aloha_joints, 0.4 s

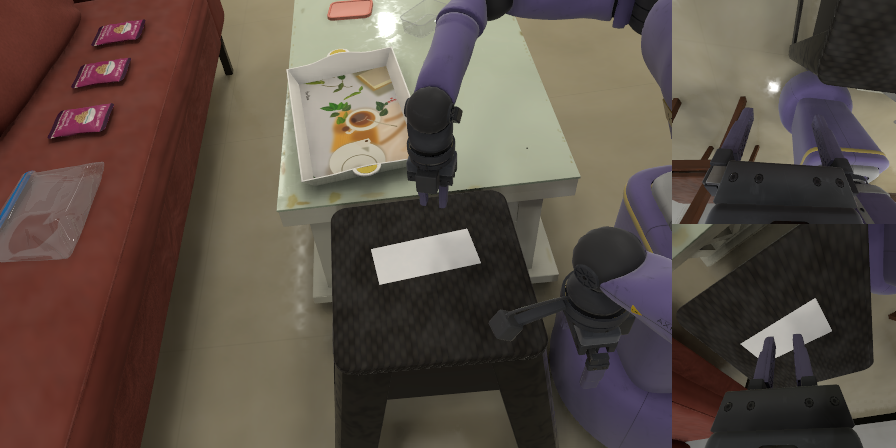R joints 113 29 -106 94 90 -74 -5, 448 -76 143, 0 0 -100, -94 34 0, 20. L joints 98 82 -85 138 82 -86 57, 314 227 174, 0 0 -100, 0 -100 0, 68. Torso joints 23. Camera 513 559 826, 10 -66 -74, -99 2 -16
[1.703, 1.429, -1.479, 2.413, 1.437, -1.496, 0.987, 1.00, 1.969, 0.510, -1.857, 1.647, 1.570, -1.297, -0.087, 0.29, 0.023]

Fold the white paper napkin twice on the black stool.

[1.703, 1.429, -1.479, 2.413, 1.436, -1.496, 0.988, 1.00, 1.858, 0.297, -1.895, 1.379, 1.543, -1.212, -0.417, 0.29, 0.023]
